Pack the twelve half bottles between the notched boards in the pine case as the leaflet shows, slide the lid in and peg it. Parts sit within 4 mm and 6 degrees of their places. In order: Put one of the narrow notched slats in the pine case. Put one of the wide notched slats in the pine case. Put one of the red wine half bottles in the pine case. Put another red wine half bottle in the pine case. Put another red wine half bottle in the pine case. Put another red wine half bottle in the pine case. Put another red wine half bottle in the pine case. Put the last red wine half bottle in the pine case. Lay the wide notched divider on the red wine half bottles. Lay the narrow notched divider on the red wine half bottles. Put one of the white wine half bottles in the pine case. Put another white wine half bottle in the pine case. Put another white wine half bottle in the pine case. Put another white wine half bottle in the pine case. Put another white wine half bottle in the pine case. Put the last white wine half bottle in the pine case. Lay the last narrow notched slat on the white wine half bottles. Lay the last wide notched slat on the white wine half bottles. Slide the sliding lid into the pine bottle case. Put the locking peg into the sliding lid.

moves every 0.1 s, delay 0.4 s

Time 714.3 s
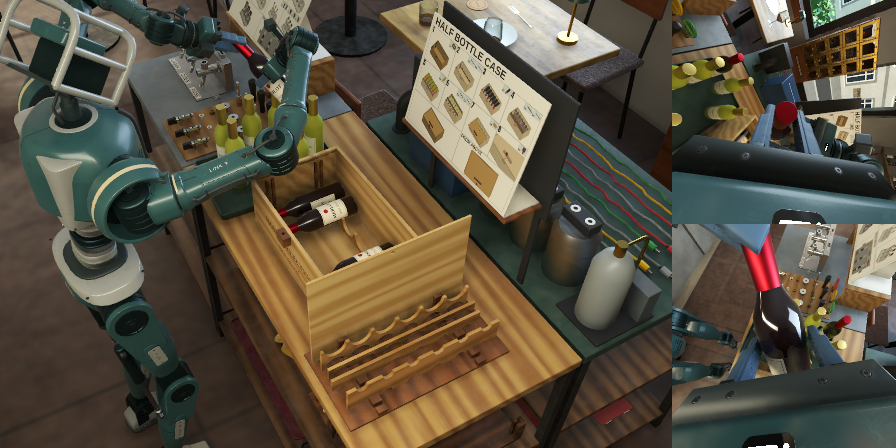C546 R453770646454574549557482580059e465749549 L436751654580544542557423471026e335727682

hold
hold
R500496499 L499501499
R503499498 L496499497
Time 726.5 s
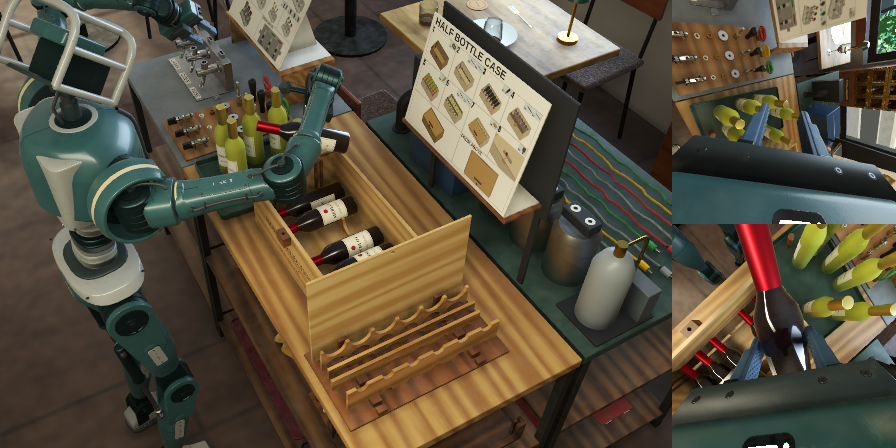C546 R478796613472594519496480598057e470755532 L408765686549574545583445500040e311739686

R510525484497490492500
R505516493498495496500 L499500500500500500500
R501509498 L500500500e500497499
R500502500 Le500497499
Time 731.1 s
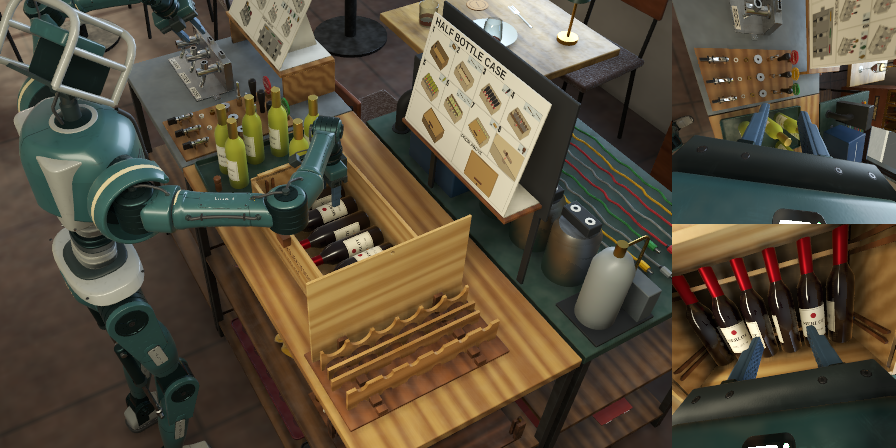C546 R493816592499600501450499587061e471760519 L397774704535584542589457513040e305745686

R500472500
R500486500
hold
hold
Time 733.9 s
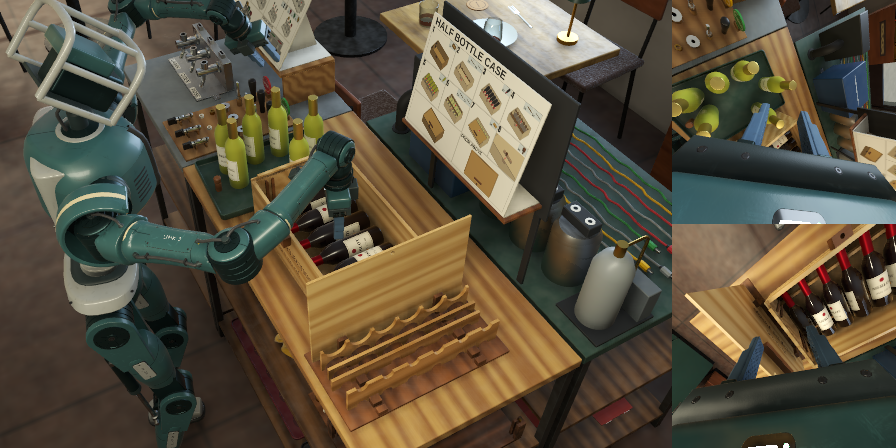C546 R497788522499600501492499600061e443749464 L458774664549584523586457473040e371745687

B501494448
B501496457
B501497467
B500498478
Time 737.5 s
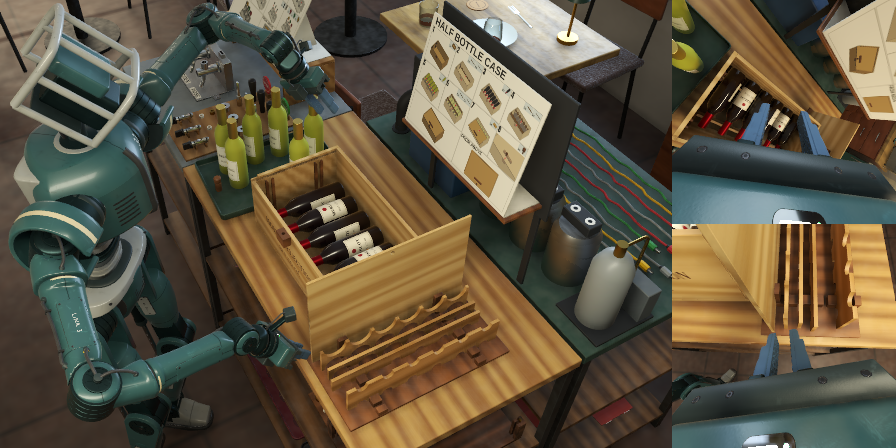C546 R478845485557574535558493419017e391782422 L491774617554584505572457445040e413745670

R506506503
R502503501
hold
hold
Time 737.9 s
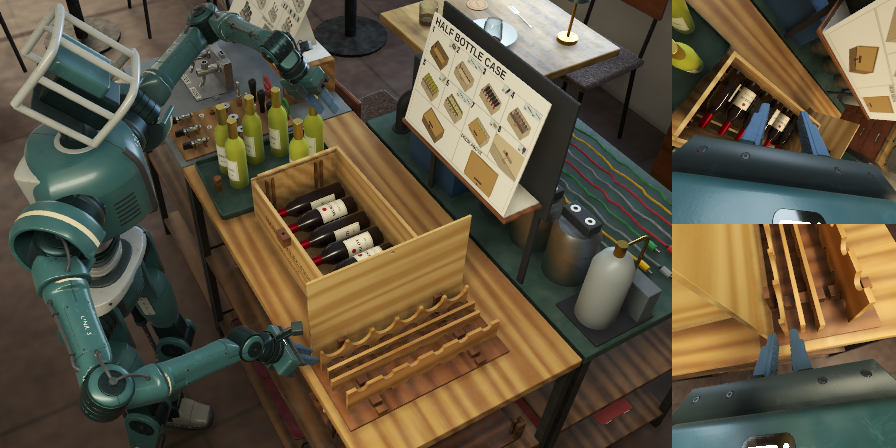C546 R483852488561571534549500413017e394786425 L491774617554584505572457445040e413745670

hold
hold
hold
R500499500
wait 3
R501501501500501500500
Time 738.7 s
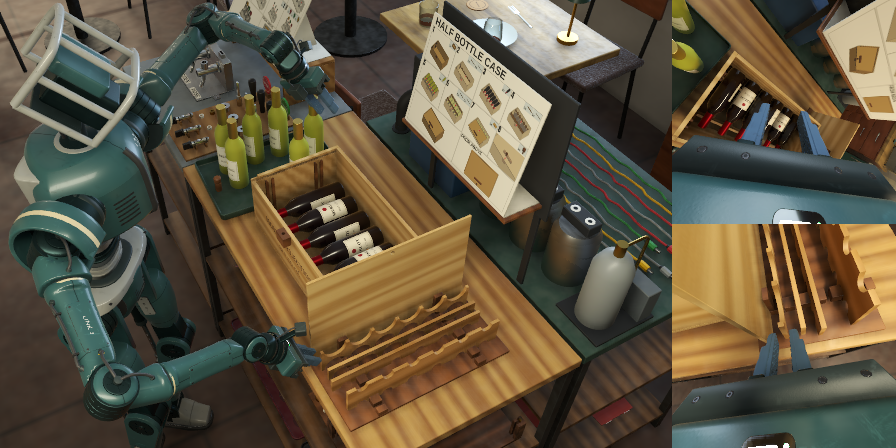C546 R484853488561571534549500413017e395788427 L491774617554584505572457445040e413745670

R502503502
R505507503
R508510504
R510512505
R511513505
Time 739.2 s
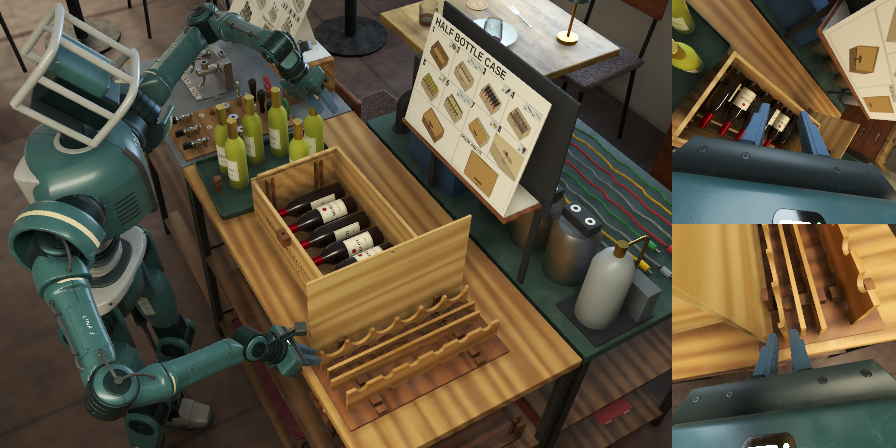C546 R484854489561571533548500412017e396788427 L491774617554584505572457445040e413745670

R510513506
R508511505
R506507503
R503503502
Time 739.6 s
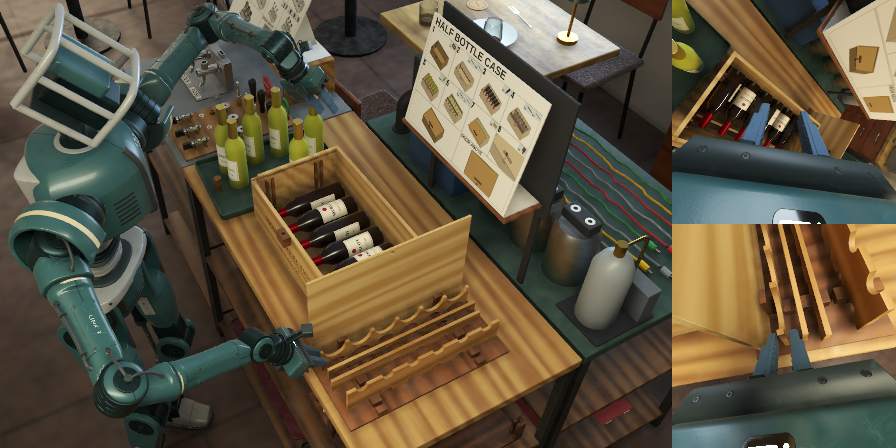C546 R488859491561571533548500412017e400791431 L491774617554584505572457445040e413745670

R501501501
R501500501500500500483
hold
R500500500
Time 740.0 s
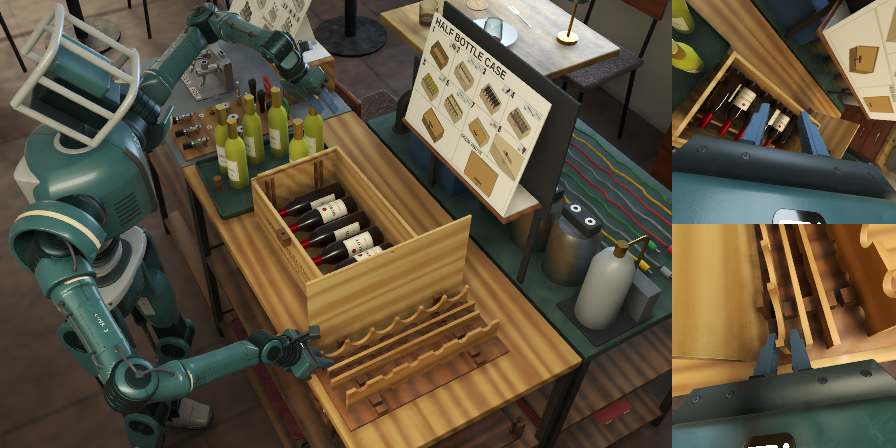C546 R491862492561571533548500412017e402793433 L491774617554584505572457445040e413745670

hold
R500499500
R500494500
R500487500
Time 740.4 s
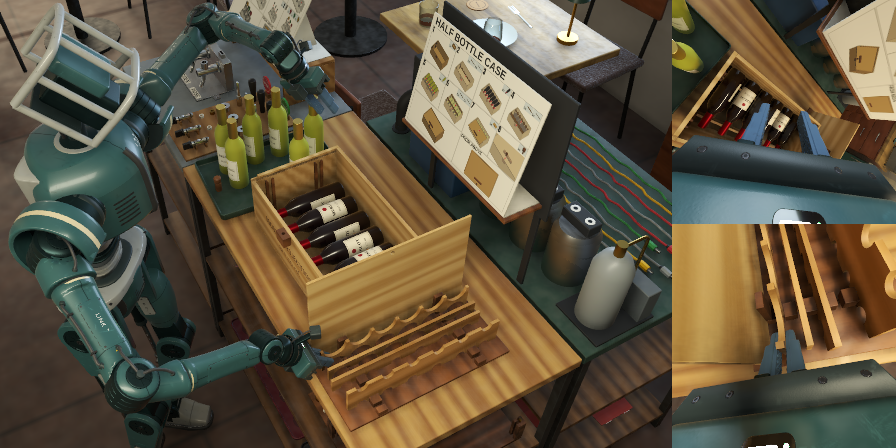C546 R491862493561572533548500412008e402793434 L491774617554584505572457445040e413745670

R500475499501500499500
R499464498501500498500e496482489
R499454497500500497500e496478488
R500448496500500497500e493478487
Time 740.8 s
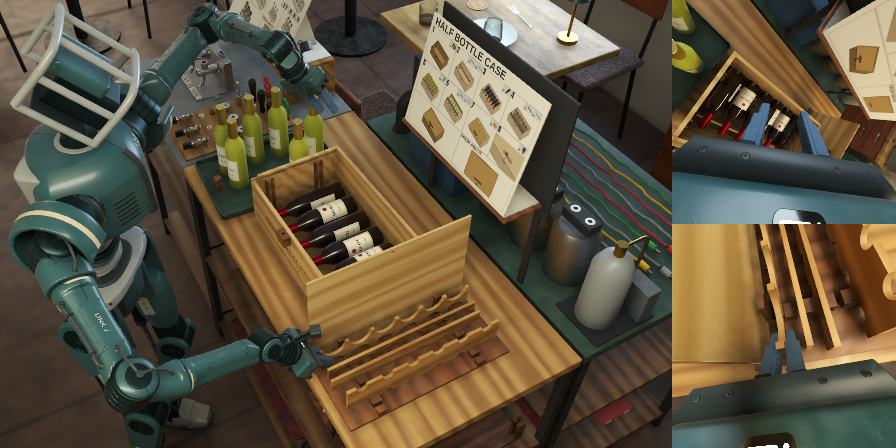C546 R491860493561572533548500412008e402792433 L491774617554584505572457445040e413745670

R500443495501500496500e492478488
R499441495501500495500e491478489
R497440497500499495500e491477490
R496438499500498496500e493476492
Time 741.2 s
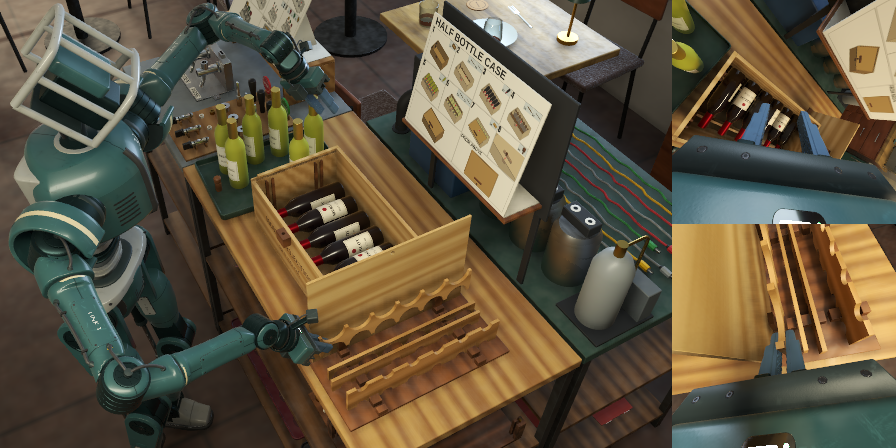C546 R491844491563570533548498412008e401786429 L491774617554584505572457445040e413745670

R496439501500497497500e495477494
R496441503499496497500e497478496
R495446509499495497500
R493452514499494498500
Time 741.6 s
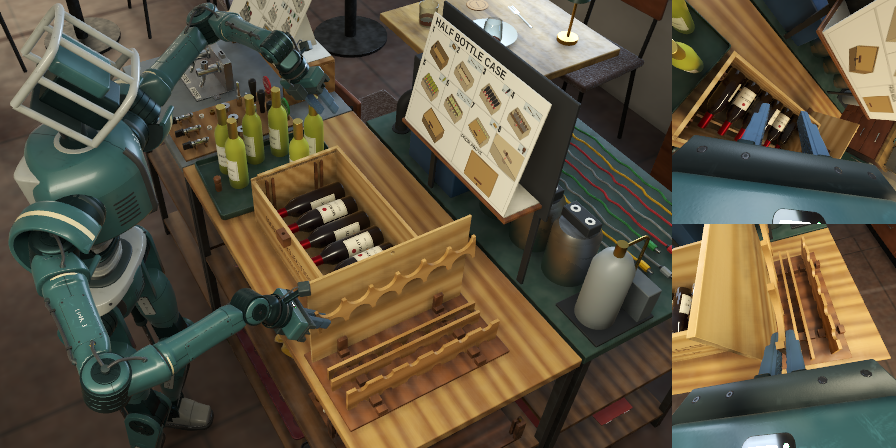C546 R490818490567566534548496413008e397776424 L491774617554584505572457445040e413745670

R491462520499493499500
R489473525499493500500
R486487530499492501500
R483499535500491501500 L500500498500500501486
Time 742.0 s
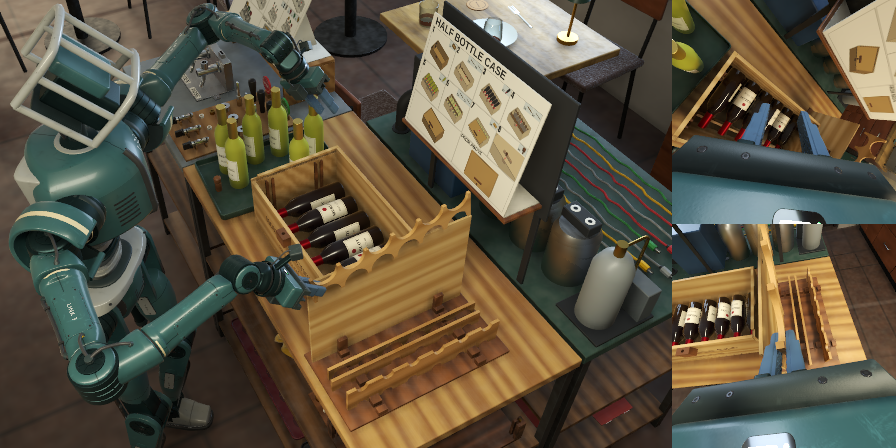C546 R487793492567564537554493416008e396766423 L491774617554584505572457445040e413745670

R480510540500489502500 L500501491500500504500
R477520544499488503500e515503510 L499503481499500508500
R476529545499488504500e518507513 L498507464498500514500
R476535544500488504500e519512516 L496510450498499520500
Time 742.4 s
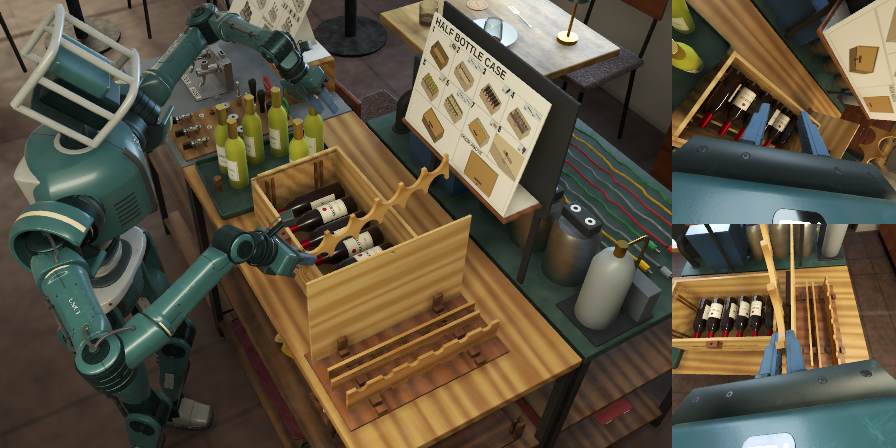C546 R482784504562565544563491423008e400762425 L491774617554584505572457445040e413745670

R478540541500488505500e517516515 L495514442498499525500
R481540536501489504500e516518516 L494518443499499526500
R486534528501491503500 L494524453499499521500
R490526519501494502500 L495527466499499515500
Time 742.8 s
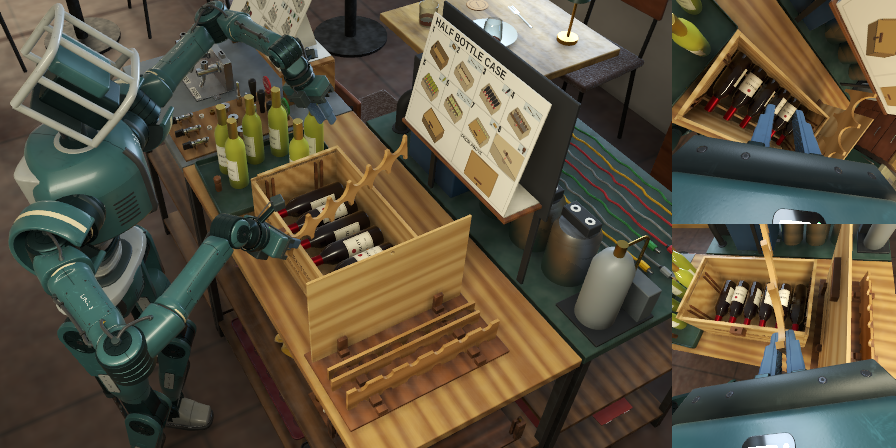C546 R471796526548569554578495437008e409765432 L490777602536593503580471447026e425738659

R495514510500497501500 L497525482499499508500
R498506504 L498520494499500503500
L499511500
R500500500501500500500 L500503501500500500500
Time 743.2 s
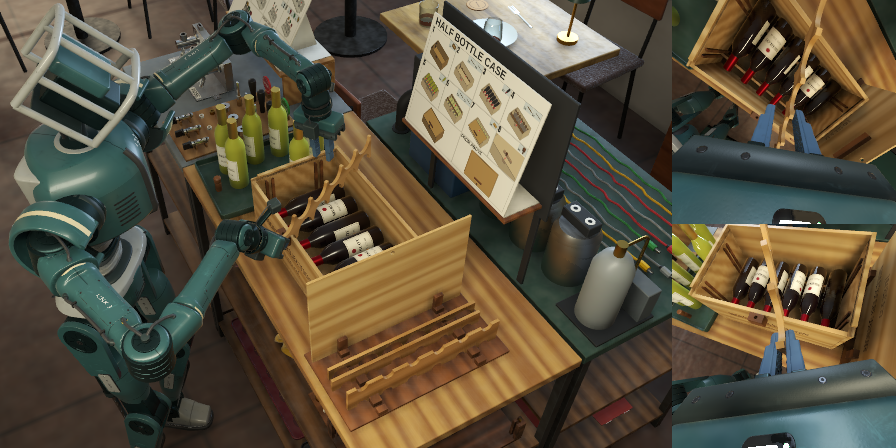C546 R465809537537571559585499448008e414771436 L488785583506600502585496448026e437735643

hold
hold
hold
L500500500
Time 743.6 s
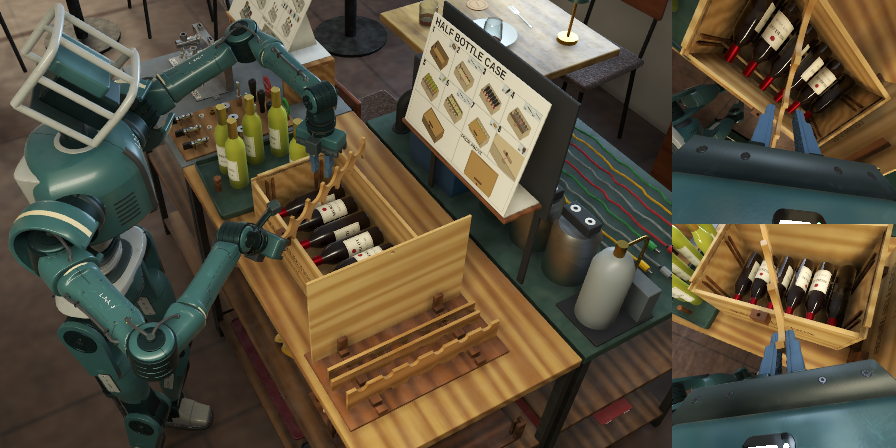C546 R464812539536572560586499449008e415773438 L487792580501600501586500448026e441739639

L501502500
L502505499
L502510498
L501517498
L500521498e502505499
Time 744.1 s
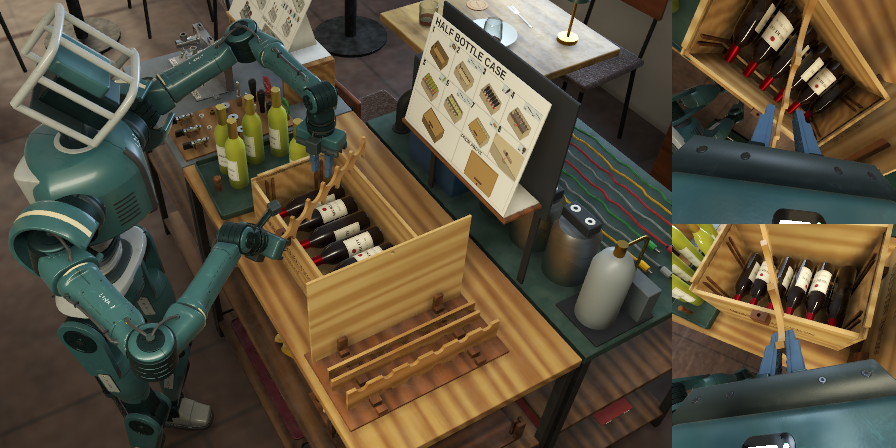C546 R464812539536571560586500449008e415773438 L487792580501600502586500448026e441739639

L500523498
L500520498
L500515499
L500509500
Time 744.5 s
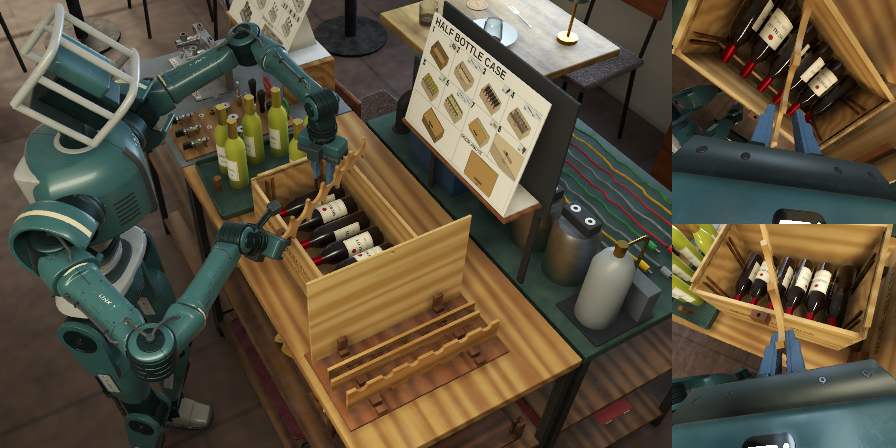C546 R464812539536571560586500449008e415773438 L488799579501600502586500448026e443741639

L500504500
L500501500500500500474
hold
hold
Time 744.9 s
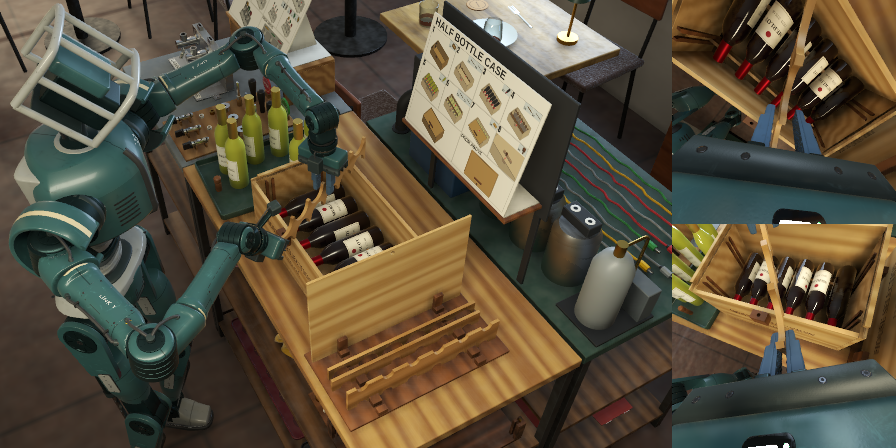C546 R464812539536571560586500449008e415773438 L488805579501600502586500448026e443743638

hold
hold
hold
R499500500500499500516
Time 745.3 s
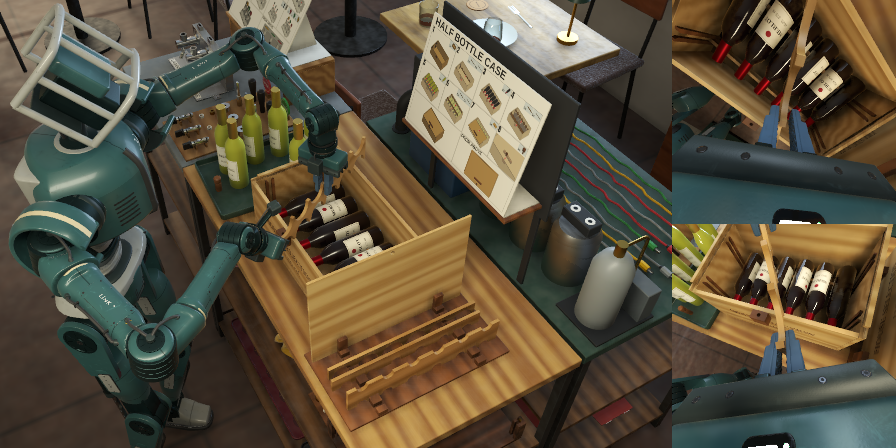C546 R464812539536571560586500449008e415773438 L488806579501600502586500448011e444744639

hold
hold
hold
R499498499
R497494496
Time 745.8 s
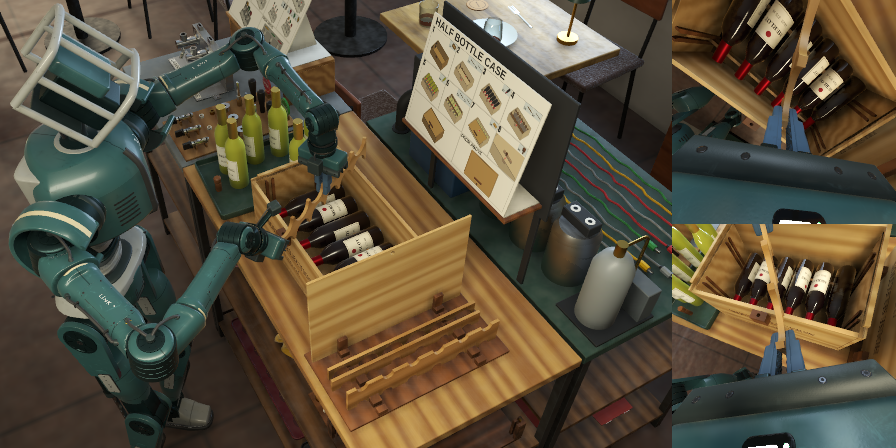C546 R464812539536571560586500449011e415773438 L488806579501600502586500448008e443744639

R494485490 L502499501500498500500
R490475484 L505498503501494500500
R489463482 L510498506501487500500
R489452482500500500500 L517497510502477499500
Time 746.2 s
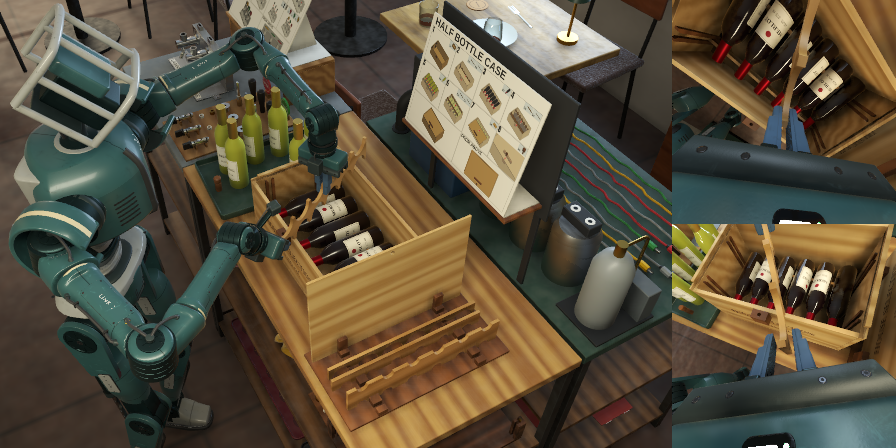C546 R463811538535571560586500450024e414773437 L488806579501600502586500448008e443744639

R491450485e488474490 L521497514503471500500e503495491
R493455489 L523496514502469500500
R496466493 L523496514502467499500
R498481497 L522497514503467499500
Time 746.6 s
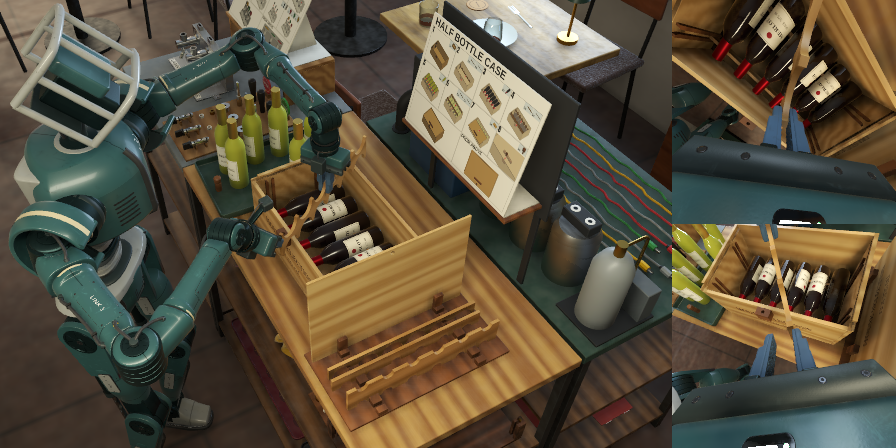C546 R460801533536571560586500449024e410768433 L490805580500600502590501457008e444744638

R500492500 L520499513502469500500
R500497500 L517503510502472500500e505501488
L512506508502478500500e503501491
L507508505501487499500e503502495
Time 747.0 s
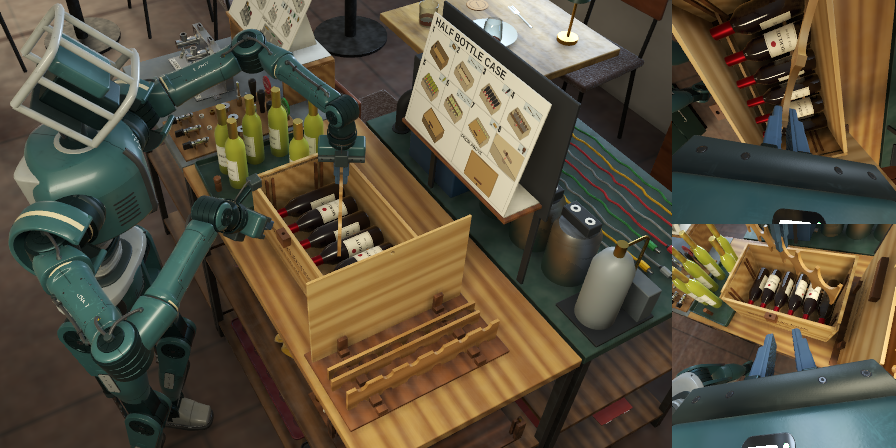C546 R457781527536571560586500449024e406758429 L502803587499600506600501509008e446743633

L503508503500494500500e501503499
L501504501500498500500e501503500
L501501500e500501500
hold
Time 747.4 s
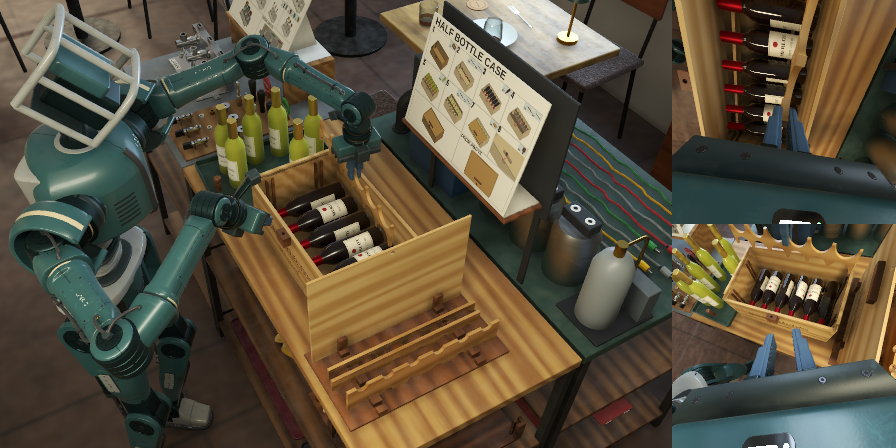C546 R457780527536571560586500449024e406758430 L508805590496600508590500543008e448744629

hold
hold
hold
L499502499
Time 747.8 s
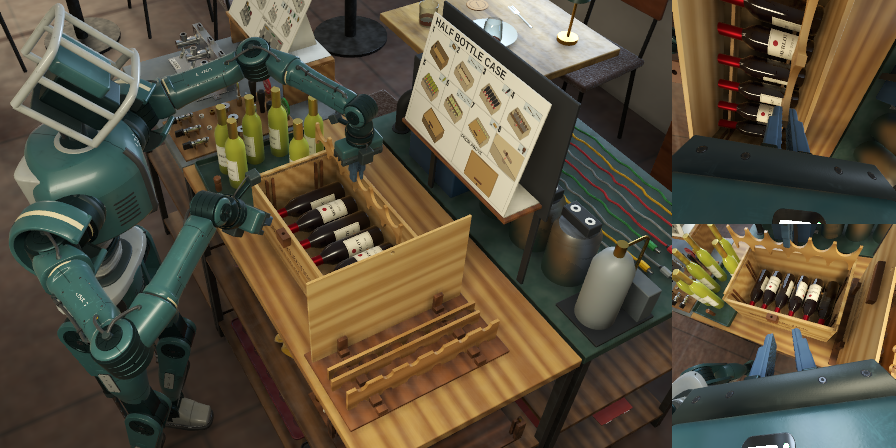C546 R457780527536571560586500449024e406758430 L509807591496600508588500548008e448745629

L499506499
L500510500
L500512500500500501500
L500512499
L501510497
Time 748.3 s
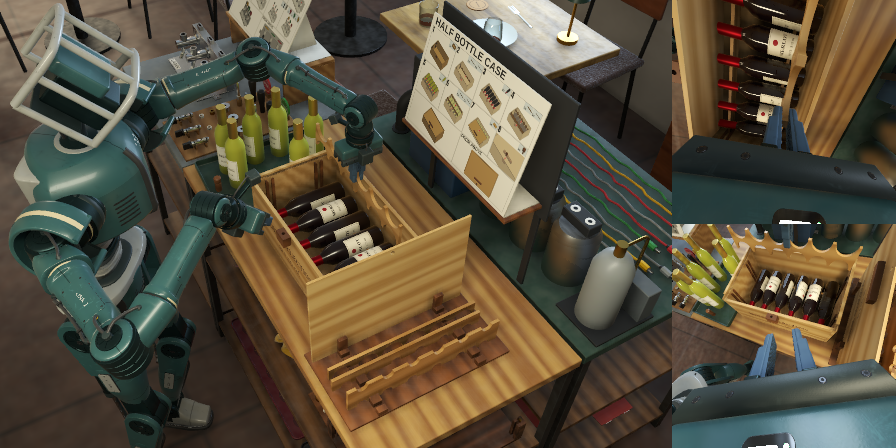C546 R457780527536571560586500449024e406758430 L509807591496600508588500548008e448745629

L501509497498500498500
L501509498497500498500
L500510500497500499500
L500510500497500499500
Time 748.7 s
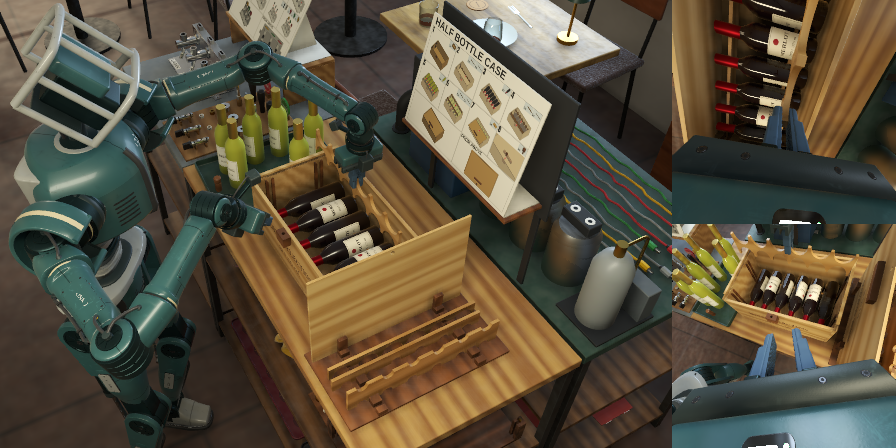C546 R457780527536571560586500449024e406758430 L509813591495600508588501548008e449748629

L499512501498500498500
L499515502
L500521502
L501527502e502510498
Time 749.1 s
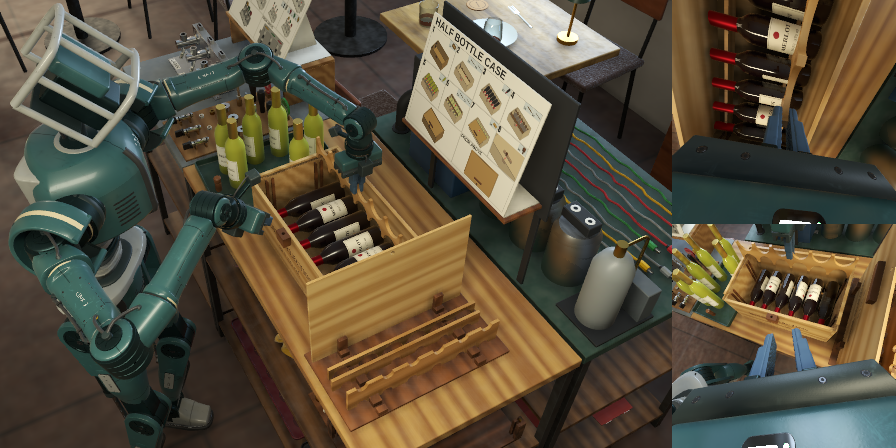C546 R457780527536571560586500449024e406758430 L509817590497600504588501548008e449750630

L500534501499500500500e503513497
L499538500e503517497
L499538500
L500532500
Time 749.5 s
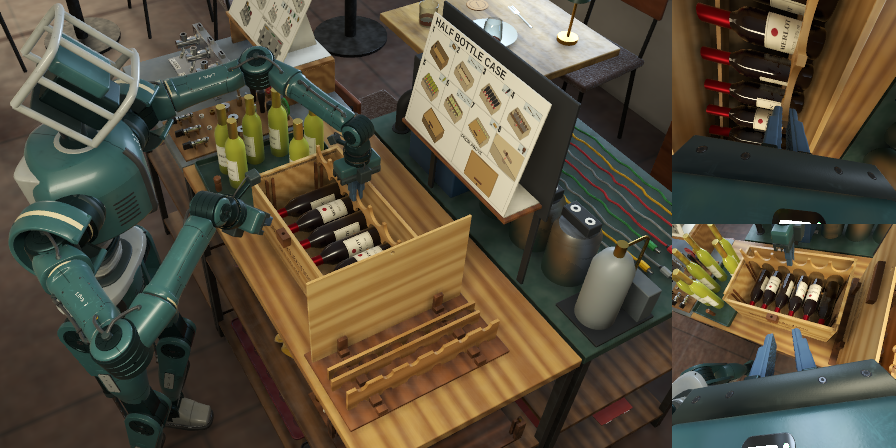C546 R457780527536571560586500449024e406758430 L509826591498600503588500548008e449754631

L500523500
R500500500 L500513500
L500506500
L500503499
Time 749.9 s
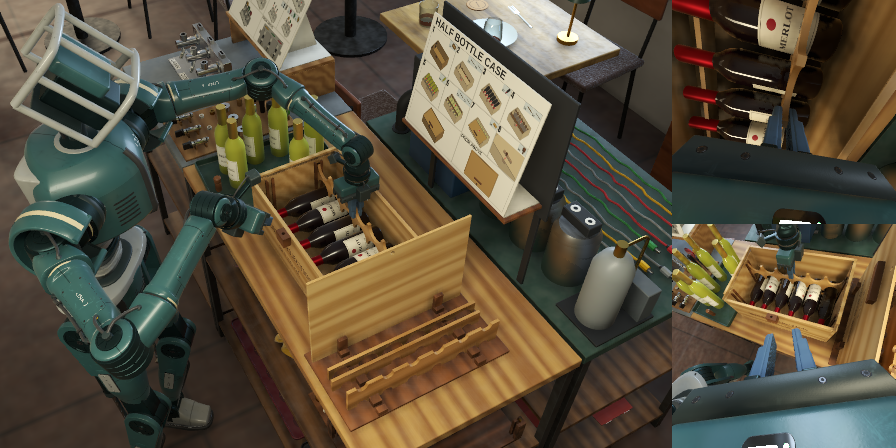C546 R457780527536571560586500449024e406758429 L509841591498600502588501548008e450760630

hold
L500502500
hold
hold
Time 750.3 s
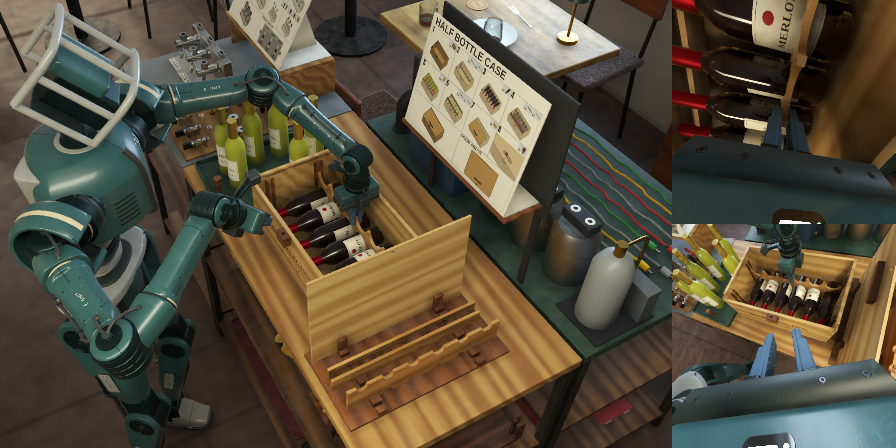C546 R457780527536571560586500449024e406758430 L509846591498600502588500548008e450764629

L500500500500500500500
hold
hold
R500499500
L500500500500500500516
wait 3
L500498500
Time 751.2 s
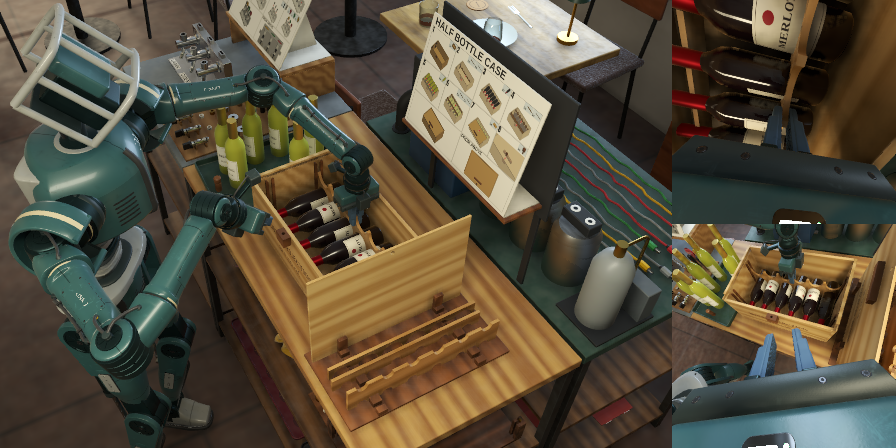C546 R457780527536571560586500449024e406758430 L509846591498600503588500548008e451764629

L500493500
L500484500
L500470499
L499457501
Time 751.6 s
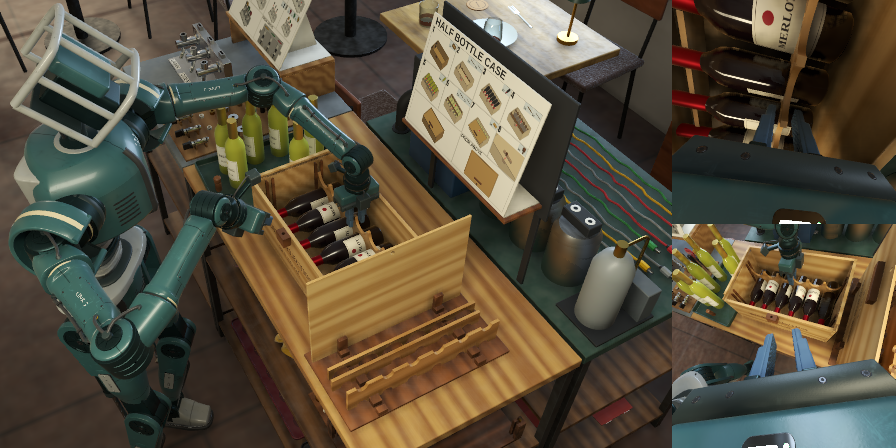C546 R457780527536571560586500449024e406758430 L509846591498600503588500548024e451764629

L495447505e492471513
L491443511e488469518
L486442518500500501500e484471523
L481443523e480474527
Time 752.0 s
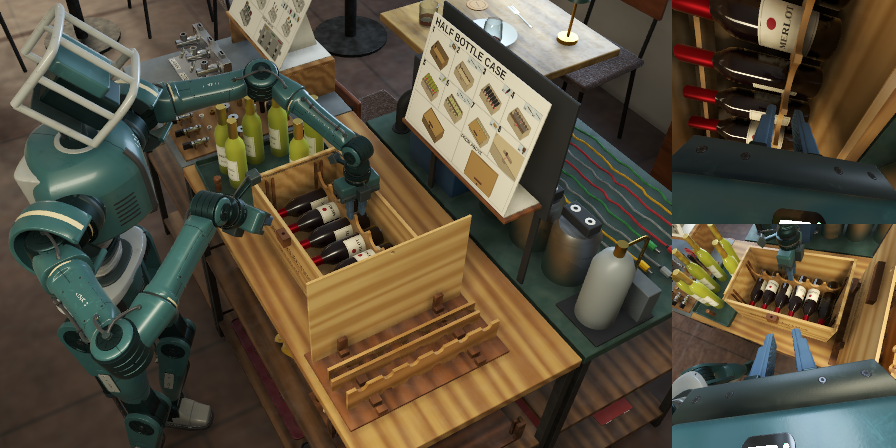C546 R457780527536571560586500449024e406758430 L509836590498600503588500548024e450761630

L477443528e475478531
L474445530e473480530
L473445531e472482528
L475449529e474485523
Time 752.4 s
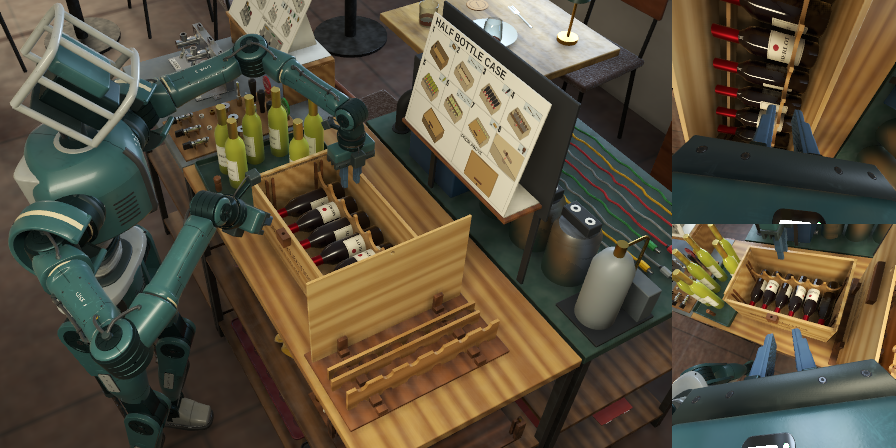C546 R457780527536571560586500449024e406758430 L503808598498600502588500548024e442745641

L479457525
L484468520500500500500
L491482512
L497492505
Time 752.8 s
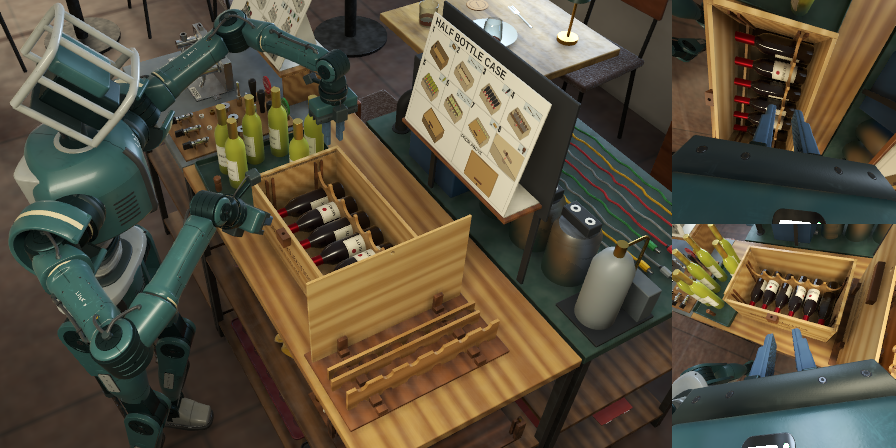C546 R457780527536571560586500449024e406758430 L493787609499600502588500548024e433739651

hold
L500500500
hold
hold
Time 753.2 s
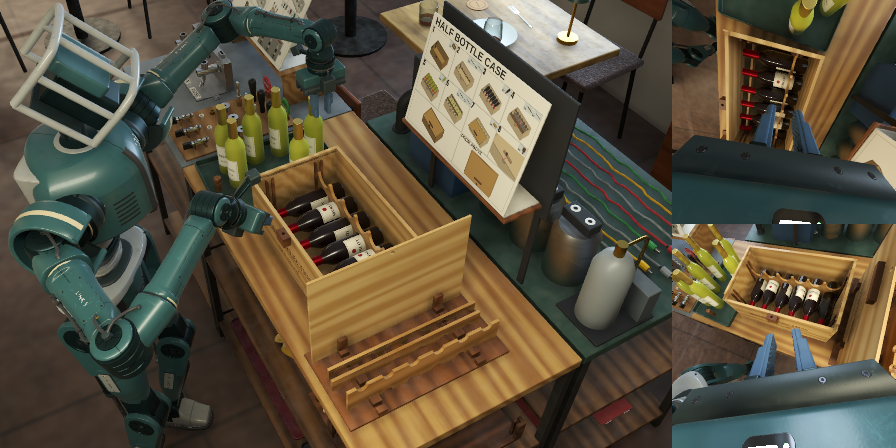C546 R456780527536571560586500449024e406758430 L487775616499600502588500548024e426736658

hold
hold
L501501500
hold
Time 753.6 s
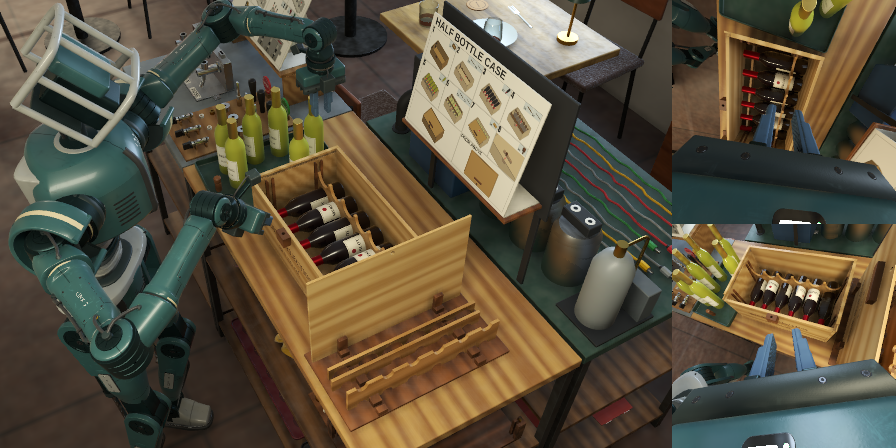C546 R457780527536571560586500449024e406758430 L487775617499600502588500548024e426736658

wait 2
B500499504
B501497514
B502495525
B503492536
B503490546
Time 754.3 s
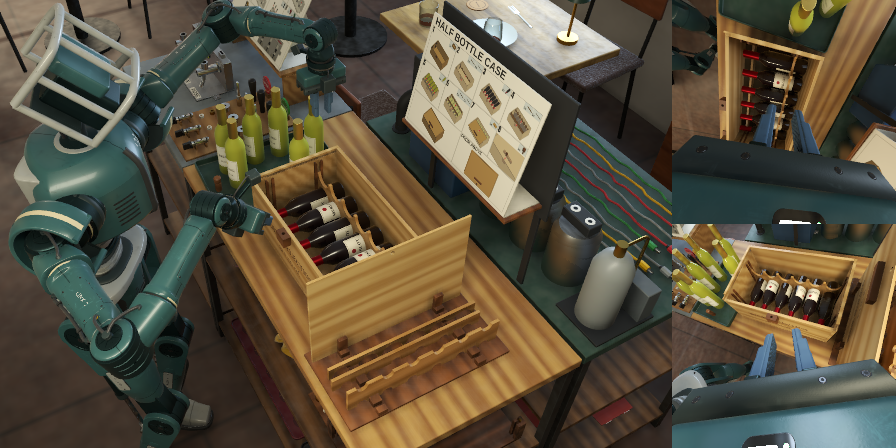C546 R457780527536571560586500449024e406758430 L487775617499600502588500548024e426736657

B504488555
B504487562
B505486568
B506484573
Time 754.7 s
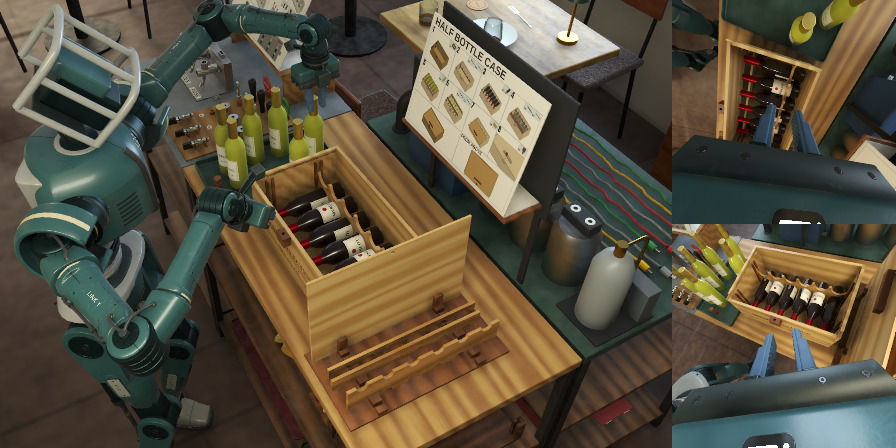C546 R458780532531571563590500456024e415758431 L483775624498600502584500554024e419736660

B506483577
B506484578
B506484577
B506484574
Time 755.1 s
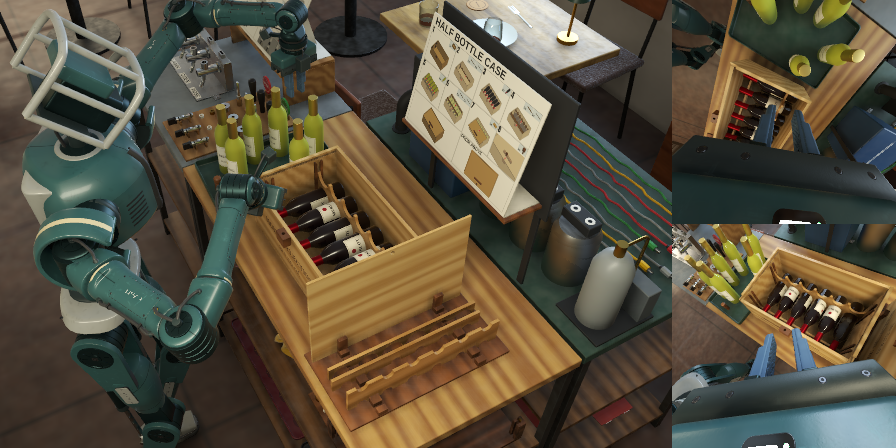C546 R461780548517571568597500476024e443758441 L466775642498600501571500571024e392736664

B505485571
B505486565
B504488559
B504490550
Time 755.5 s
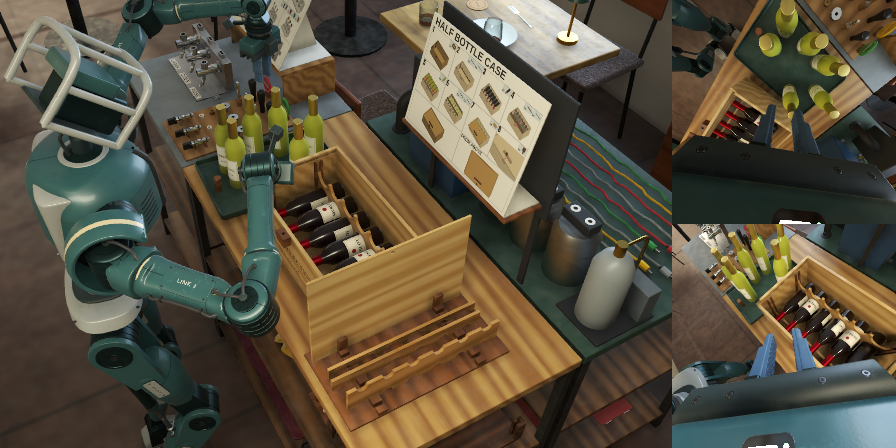C546 R461780563503571570600500496024e463758453 L445775656498600501555500584024e372736663

B503491541
B502493530
B501496519
B501499508
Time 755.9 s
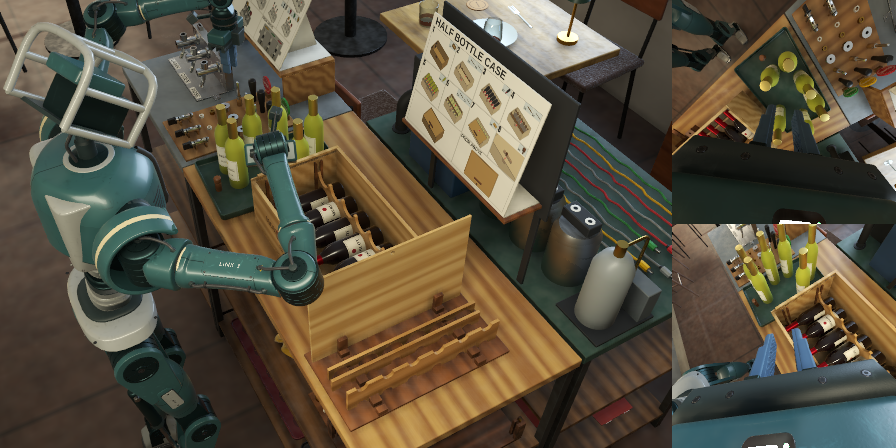C546 R457780579487571569598500518024e484758474 L421775666498600501535500594024e346736656

hold
hold
hold
hold
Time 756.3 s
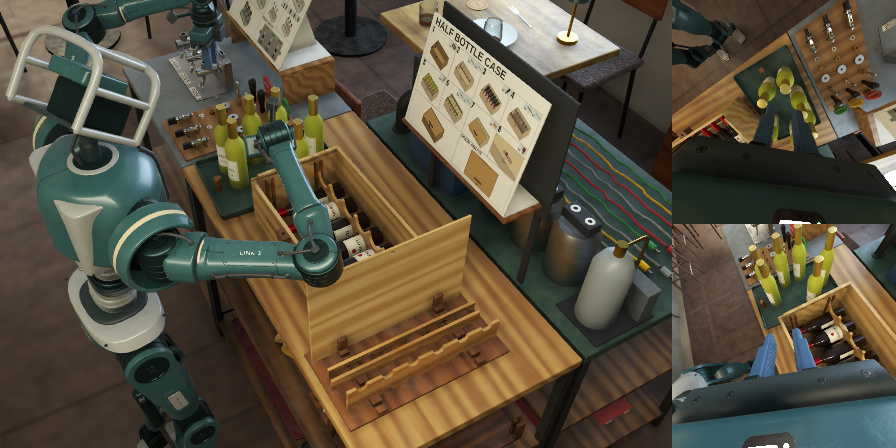C546 R455780584482571568597500526024e489758480 L412775669498600500527500596024e340736654

hold
hold
R507499494498502501496
R516498486496505501500
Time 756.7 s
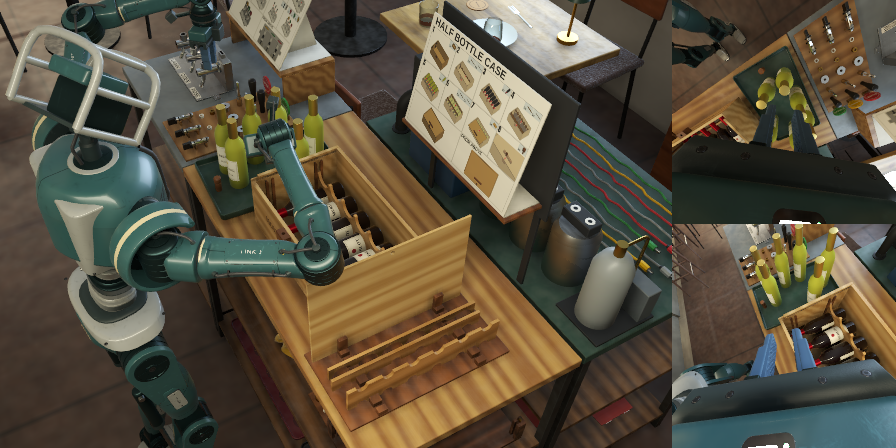C546 R455780584482571568597500526024e489758480 L412775669498600500527500596024e340736654

R529499474494508502500
R539500464491512503500
R546501458489514504500
R550502455488515504500
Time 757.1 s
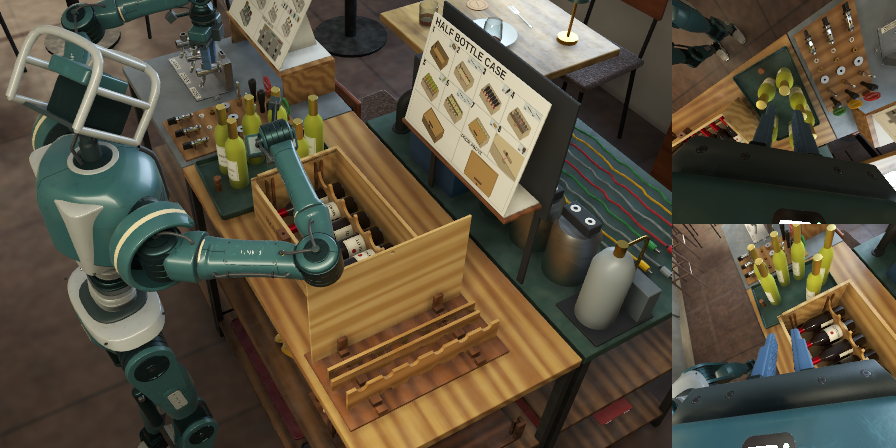C546 R457779583483573567597501524020e489758479 L412775669498600500527500596024e340736654

R550502453488516505500
R549502452489516505500e488497472
R551503450489516504500
R552505449489516504500
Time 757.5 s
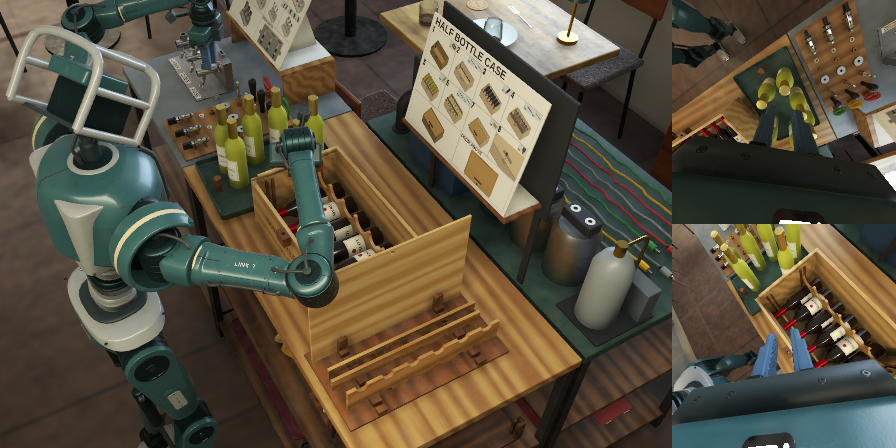C546 R477779564492582557600509502020e485758463 L412775669498600500527500596024e340736654

R550509450489516505500
R548513450489516505500
R546518451489517505500
R543523452489517504500
